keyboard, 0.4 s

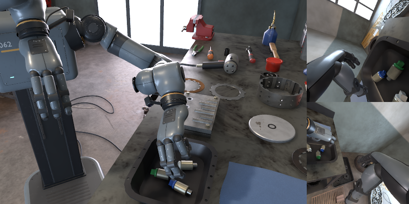R -216 302 508, 0 100 0, 43 0 -90, 96, tips 17 -13 122, 29 106 124, 6 107 125, -18 107 121. L 68 458 458, 42 85 -33, 40 16 90, 67, tips 18 -4 124, 27 -88 125, 6 -88 125, -13 -40 66. Camera 556, 0 53 85, 100 0 0

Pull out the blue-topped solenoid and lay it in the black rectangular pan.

L> d2 r60 w4 i3 q9 j6 x1
